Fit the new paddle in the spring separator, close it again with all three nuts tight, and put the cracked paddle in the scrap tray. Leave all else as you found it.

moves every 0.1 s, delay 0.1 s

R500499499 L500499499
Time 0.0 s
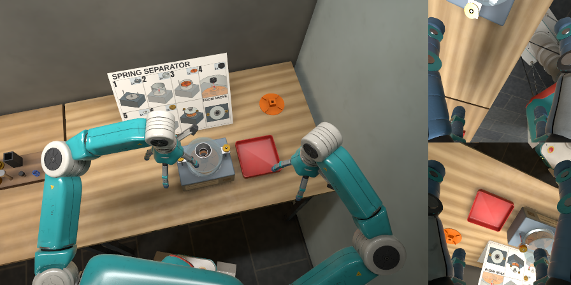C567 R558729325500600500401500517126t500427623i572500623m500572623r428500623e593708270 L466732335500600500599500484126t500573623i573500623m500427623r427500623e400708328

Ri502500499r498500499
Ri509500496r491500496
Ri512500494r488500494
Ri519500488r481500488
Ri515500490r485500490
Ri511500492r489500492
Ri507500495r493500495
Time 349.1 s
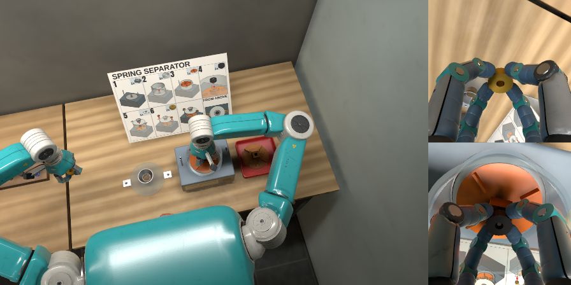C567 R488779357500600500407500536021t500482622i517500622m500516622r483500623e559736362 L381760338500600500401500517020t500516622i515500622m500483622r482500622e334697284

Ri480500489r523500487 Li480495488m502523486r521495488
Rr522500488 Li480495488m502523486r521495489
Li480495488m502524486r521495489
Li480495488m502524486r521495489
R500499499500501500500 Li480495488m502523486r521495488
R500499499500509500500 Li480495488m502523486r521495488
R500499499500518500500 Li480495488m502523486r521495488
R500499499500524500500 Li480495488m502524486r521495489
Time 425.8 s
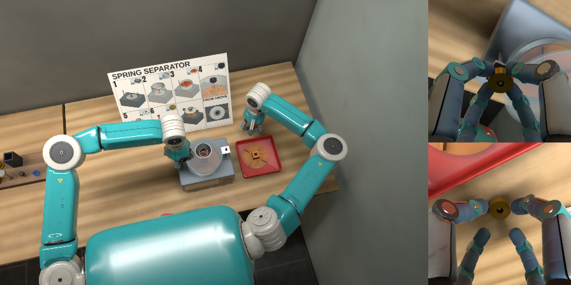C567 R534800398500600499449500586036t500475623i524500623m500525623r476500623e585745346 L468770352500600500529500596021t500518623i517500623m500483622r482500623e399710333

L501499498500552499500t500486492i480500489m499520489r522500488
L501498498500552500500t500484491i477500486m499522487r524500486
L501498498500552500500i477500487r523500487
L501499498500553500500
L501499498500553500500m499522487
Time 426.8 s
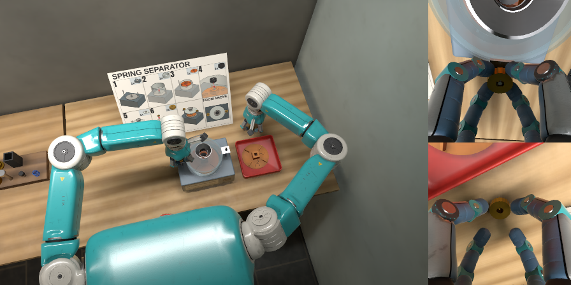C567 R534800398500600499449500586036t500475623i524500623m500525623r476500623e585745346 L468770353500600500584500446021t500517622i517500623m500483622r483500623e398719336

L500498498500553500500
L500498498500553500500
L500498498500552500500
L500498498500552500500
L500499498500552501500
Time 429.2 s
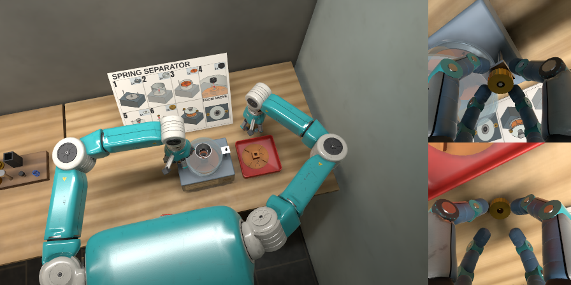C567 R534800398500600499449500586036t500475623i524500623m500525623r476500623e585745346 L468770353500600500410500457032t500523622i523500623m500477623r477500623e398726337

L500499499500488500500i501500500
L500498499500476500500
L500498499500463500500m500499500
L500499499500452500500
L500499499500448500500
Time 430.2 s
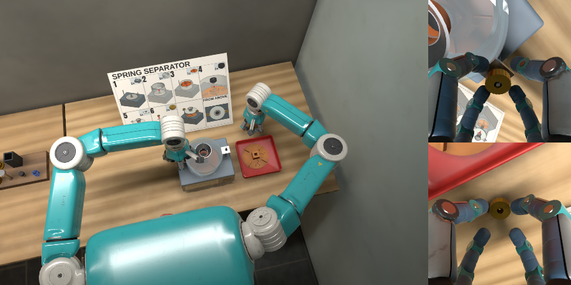C567 R534800398500600499449500586036t500475623i524500623m500525623r476500623e585745346 L468770352500600500538500407035t500524623i524500623m500476623r476500623e398722336

L500498499500446500500
L500498500500446500500e501490498
L500499500500446500500
L501499500500446500500
L500499499500446500500
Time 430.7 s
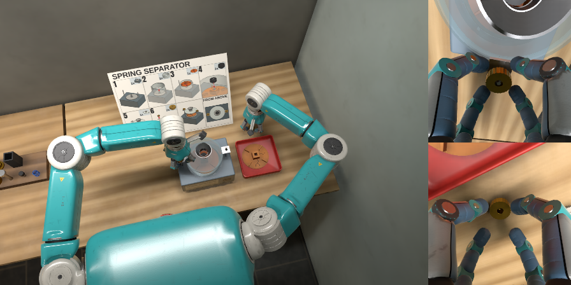C567 R534800398500600499449500586036t500475623i524500623m500525623r476500623e585745346 L468770352500600500598500482035t500524623i524500623m500476623r476500623e398718335

L500499499500446500500
L500499499500446500500
L500499499500446500500
L500499499500447501500
L500498499500448501500
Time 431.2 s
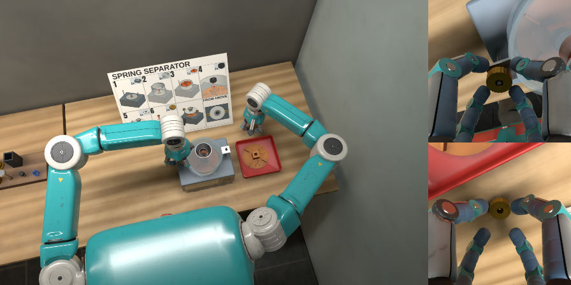C567 R534800398500600499449500586036t500475623i524500623m500525623r476500623e585745346 L468770352500600500568500573035t500524623i524500623m500476623r476500623e398713334

L500498499500456500500t500501500
L500499499500468500500
L500499499500483500500
hold
L501498499500499500500t500499500
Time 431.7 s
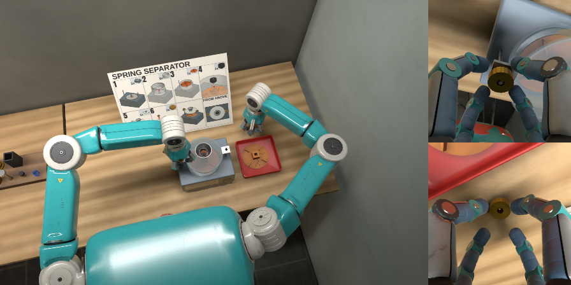C567 R534800398500600499449500586036t500475623i524500623m500525623r476500623e585745346 L468770352500600500526500597036t500525623i524500623m500476623r476500623e399711333

hold
L500499499
Lt500496500i497500500m500504500r504500500
Lt500489500i489500500m500511500r511500500
Lt500494500i495500500m500505500r505500500
Lt500495497i493500497m500508497r508500496
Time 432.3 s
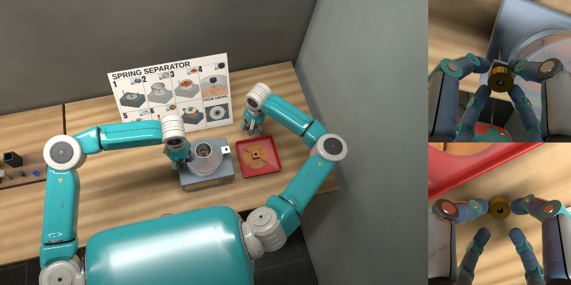C567 R534800398500600499449500586036t500475623i524500623m500525623r476500623e585745346 L468770352500600500525500597028t500520624i521500623m500479623r479500623e399711333

Lt500495495i493500495m500506495r507500495
Lt500489495i487500494m500512495r514500494
Lt500488496i487500495
Lt500487496i486500495m500512496r515500495
L500498499t500486494i484500493m500513494r516500493
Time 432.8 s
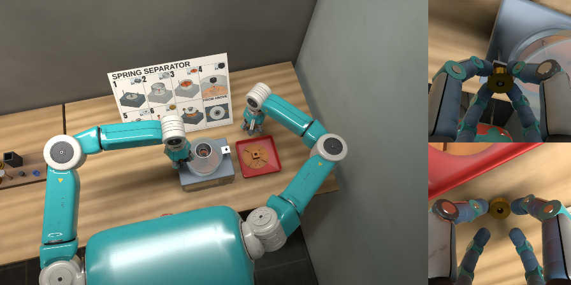C567 R534800398500600499449500586036t500475623i524500623m500525623r476500623e585745346 L468770352500600500525500597022t500519623i518500622m500483622r483500623e399711333

Li483500492m500515493r517500492
Lt500485493i481500491m500516492r518500491
L500498499500502500500t500484492i480501490m500517491r519501490
L500498499500510500500t500483492i479501489m500518490r520501489
L500499499500518500500t500483491i478501488m500520489r522501488
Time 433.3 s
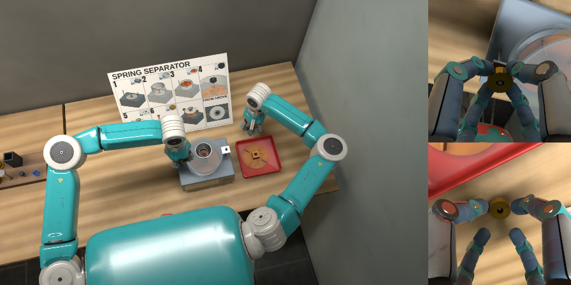C567 R534800398500600499449500586036t500475623i524500623m500525623r476500623e585745346 L468770352500600500528500596021t500518623i517500623m500483622r483500623e399711333

L501499499500522500500t500482490i477501487m500521488r523501486
L501498498500523500500i476501486m500522487r524501485
L501498498500524500500t500481489i475501485m500523486r525501484
L500498498500524500500t500480489i474501484m500524485r526501484
L500498498500523500500t500480488i473501483m500525484r527501483
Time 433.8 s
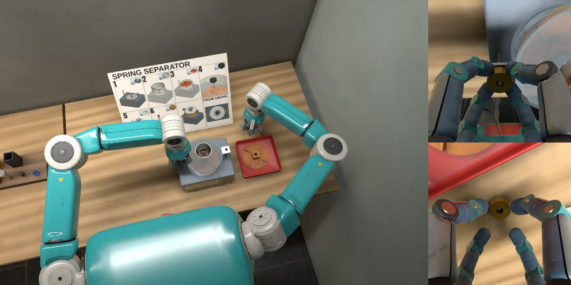C567 R534800398500600499449500586036t500475623i524500623m500525623r476500623e585745346 L468770352500600500565500576021t500517623i517500623m500483622r483500623e398713334

L501498499500523500500t500479488i472501482m500526484r528501482
L501498498500523500500t500478487i471501481m500527483r529501481
L500498498500524500500i470501480m500528482r530501480
L500498498500524500500
L500498499500523500500
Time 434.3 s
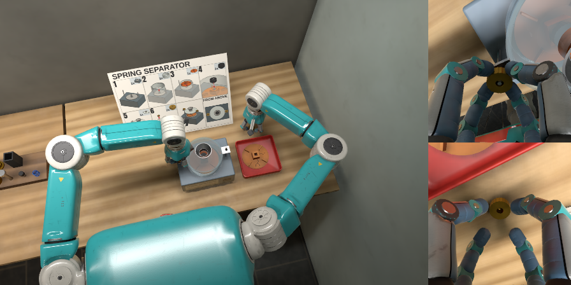C567 R534800398500600499449500586036t500475623i524500623m500525623r476500623e585745346 L468770352500600500591500542020t500517623i517500623m500484622r484500623e398716335

L500498499500523500500
L500498499500523500500
L500498499500523500500
L500498499500523500500
L501498499500524500500
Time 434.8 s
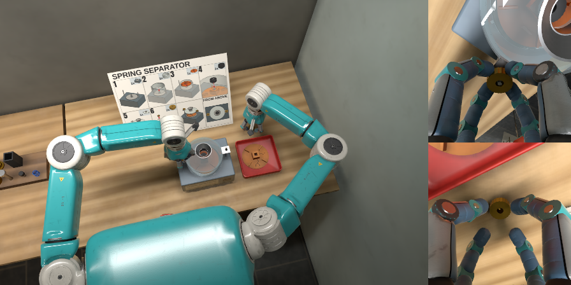C567 R534800398500600499449500586036t500475623i524500623m500525623r476500623e585745346 L468770352500600500600500500020t500517623i517500623m500484622r484500623e398718335

L501498499500523500500
L500498499500523500500t500478486i470501479m501529481r530501479
L501498499500523500500
L501498498500523500500
L501498498500524500500
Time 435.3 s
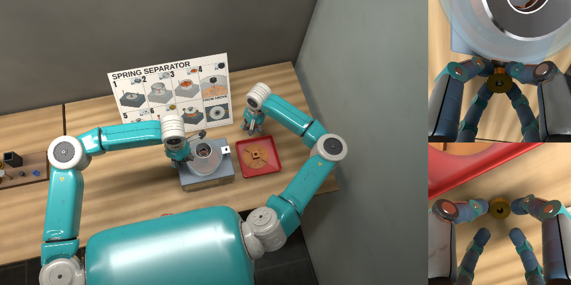C567 R534800398500600499449500586036t500475623i524500623m500525623r476500623e585745346 L468770352500600500592500462020t500517623i517500622m500483622r484500623e398719336

L501498498500524500500
L501498498500523500500
L501498498500523500500
L501498498500524500500
L501498497500524500500
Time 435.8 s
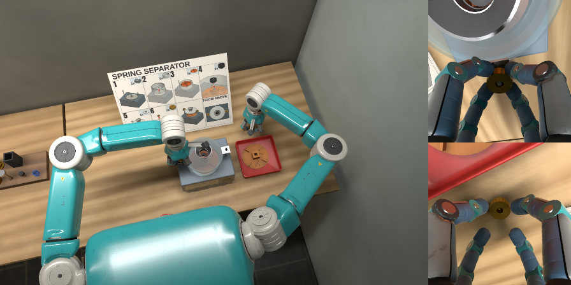C567 R534800398500600499449500586036t500475623i524500623m500525623r476500623e585745346 L468770353500600500564500423020t500517623i517500622m500483622r484500623e398721336

L501498497500523500500
L501498497500523500500
L501497497500524500500
L501497497500524500500
L501497497500524500500
